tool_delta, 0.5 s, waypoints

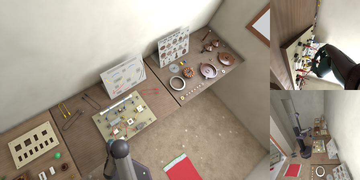R -38 1228 94, 58 44 69, -73 -9 67, 1, tips 19 34 107, 19 54 109, 6 45 63, -11 43 56, -22 42 51. Base. Camera 1323, 8 91 40, 100 -9 0

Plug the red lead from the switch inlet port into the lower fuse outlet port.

R525497508500489499499t501505496i501492495m500500500r500500500l500500500 B500500500
